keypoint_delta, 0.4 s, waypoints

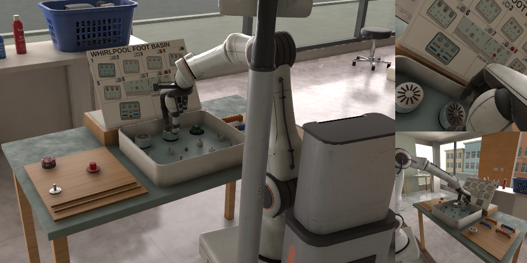R -89 682 1538, 0 100 3, -38 -3 92, 41, tips 22 24 177, 21 109 178, 9 62 105, -14 57 94, -30 55 85. Base. Camera 754, 1 42 91, 100 -2 0

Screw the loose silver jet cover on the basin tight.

R504503502519500510469499485t500499500i500499500m500500500r500501500l500500500 B500500500
